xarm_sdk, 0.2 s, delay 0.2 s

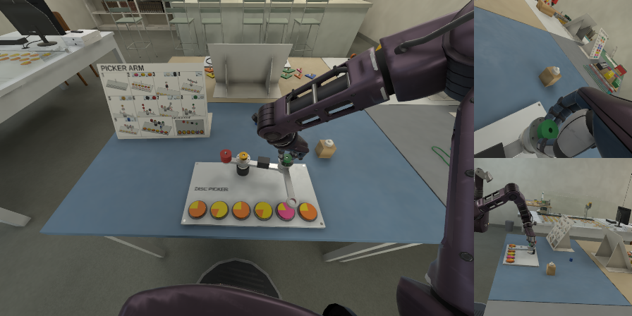R 467 -82 126, 0 0 -100, 55 -83 0, 22, tips 13 22 105, 20 56 105, 5 56 105, -8 36 47, -18 35 43. Base. Camera 125 14 512, 62 12 -78, 19 -98 0
arm.set_servo_cartesian([467.2, -81.7, 126.2, -179.8, -0.2, 33.6])
arm.set_gripper_position(228)
arm.move_thumb(13.2, 21.6, 104.7)
arm.move_index(20.1, 55.7, 105.0)
arm.move_middle(4.7, 55.9, 105.1)
arm.move_ring(-8.3, 35.7, 47.3)
arm.move_little(-18.2, 35.3, 42.9)
base.move(0.0, 0.0, 0.0)

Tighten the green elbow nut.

arm.set_servo_cartesian([468.0, -81.7, 127.5, -180.0, 0.1, 6.2])
arm.set_gripper_position(236)
arm.move_thumb(13.8, 19.9, 104.7)
arm.move_index(20.1, 57.5, 104.9)
arm.move_middle(4.7, 57.5, 105.1)
arm.move_ring(-8.5, 35.3, 46.7)
arm.move_little(-17.7, 34.5, 42.6)
base.move(-0.1, 0.0, 0.0)
